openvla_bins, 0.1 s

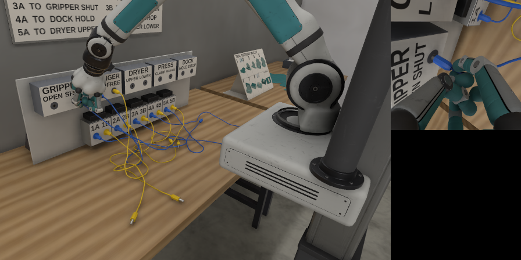R -377 -89 919, -47 61 64, 17 77 -61, 27, tips 0 29 99, 7 -4 144, 16 22 108, -6 6 144, 15 5 119. Base. Camera 593, 9 -89 -45

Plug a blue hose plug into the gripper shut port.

126 127 130 128 128 128 19 128 128 128 128 128 128 128 128 128 128 128 128 128 128 128 128 128 128
